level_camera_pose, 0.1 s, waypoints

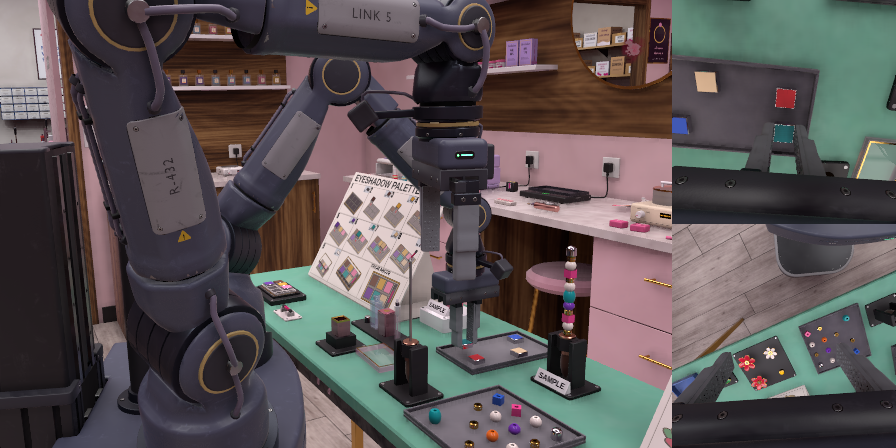R 111 158 640, 0 100 0, -12 0 99, 110. L 216 412 1044, 0 100 0, -91 0 -42, 21. Base. Camera 451, 0 19 98, 100 2 0
R528540410500600500488500599110 L554603511500600500409500458021 B500500500

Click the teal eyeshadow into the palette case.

R528539410500600500488500599110 L553595511500600500409500459016 B501500500
